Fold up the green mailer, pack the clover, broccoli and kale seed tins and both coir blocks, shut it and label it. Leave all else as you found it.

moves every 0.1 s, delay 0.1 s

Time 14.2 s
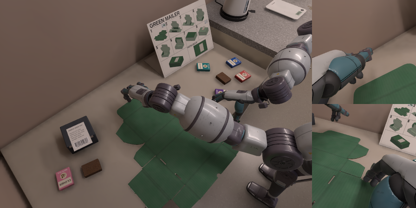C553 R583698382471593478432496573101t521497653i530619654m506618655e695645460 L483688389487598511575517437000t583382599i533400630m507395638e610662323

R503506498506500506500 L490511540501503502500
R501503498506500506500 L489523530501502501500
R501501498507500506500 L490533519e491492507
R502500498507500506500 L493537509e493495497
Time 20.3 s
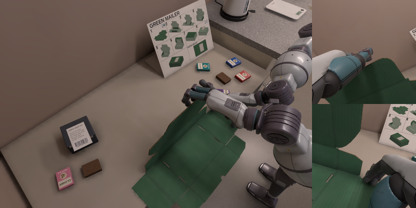C553 R585701380470593477432496573095t524504654i530618655m507620654e697647459 L541643346452583528572555458000t583382599i533400629m507395638e665681287

L536512462496497494500
L536516463496497493500
Rm499499501 L535521465497497493500i500499500
R502510499 L534525466497496493500m500501500
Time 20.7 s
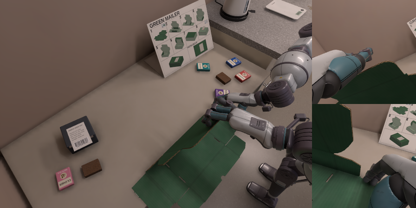C553 R585701380470593477432496573095t524503654i530618655m507620654e697647459 L557648330458588522578547459000t583382599i533400629m507394638e683677271

L533528467497496494500
L531531469497497493500
L529535471497497492500e544470464
L523536477496498492500e530460446
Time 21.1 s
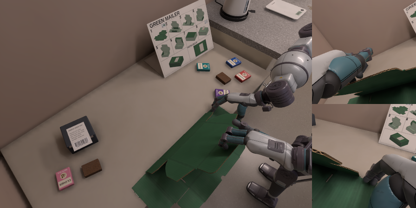C553 R585701380470592477432496573095t525503654i530618655m508620654e697647459 L572660316465592516584538461000t583382599i533399629m507394638e705671264

L509534490496499492500e504467451
L492531507497500492500m500501499e479491477
L476526523497500493500e459513502
L468524532497500494500m500501500
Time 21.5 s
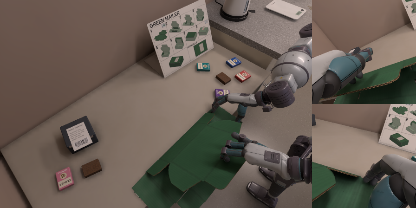C553 R585701380470593477432495573097t524502654i530618655m508621654e697646459 L574673314475596511588527461000t583382599i533399629m507395637e708660247

L467522535498500495500
L470523531498500495500
L473525527498500495500m500500501
L476526524498500495500
